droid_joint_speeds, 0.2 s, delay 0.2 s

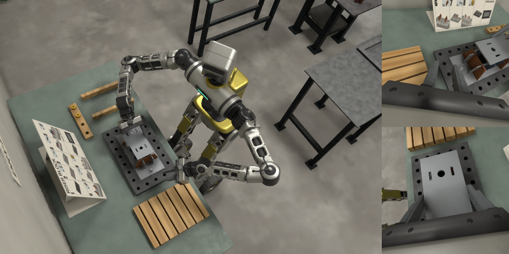R joints 60 45 -60 104 -89 68 -32, 456 -75 109, 9 63 -77, 99 -14 0, 90. L joints 110 69 -123 127 -123 27 38, 468 175 142, 61 -50 -61, -63 -78 0, 30. Torso joints 409. Base. Camera 910 611 1658, -40 -32 -86, -76 63 12

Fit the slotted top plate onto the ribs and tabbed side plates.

[-0.06, -0.04, -0.04, -0.05, -0.03, -0.04, -0.02, 0.28, 0.00, 0.01, 0.00, 0.00, 0.01, -0.01, -0.01, 0.73, 0.000, 0.000, 0.000, 0.00]
